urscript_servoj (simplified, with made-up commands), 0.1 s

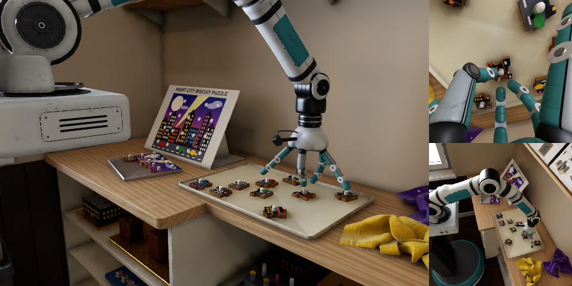R joints 9 57 81 0 42 -28, 671 -95 54, 0 0 -100, 94 33 0, 25, tips 0 -21 146, 113 -37 129, 12 16 146, -12 17 146, -113 -37 129. Torso joints 776. Base. Camera -81 -649 371, 60 77 -23, 79 -62 0
servoj([0.1558, 0.9976, 1.4133, 0.0003, 0.7279, -0.4922])
rq_move(214)
set_thumb([0.000, -0.021, 0.146])
set_index([0.113, -0.037, 0.129])
set_middle([0.012, 0.016, 0.146])
set_ring([-0.012, 0.017, 0.146])
set_little([-0.113, -0.037, 0.129])
set_torso([0.776])
set_base([0.000, 0.000, 0.0000])

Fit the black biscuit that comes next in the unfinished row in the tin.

servoj([0.1552, 1.0061, 1.4124, 0.0003, 0.7204, -0.4915])
rq_move(215)
set_little([-0.112, -0.036, 0.130])
set_base([0.000, 0.000, -0.0001])
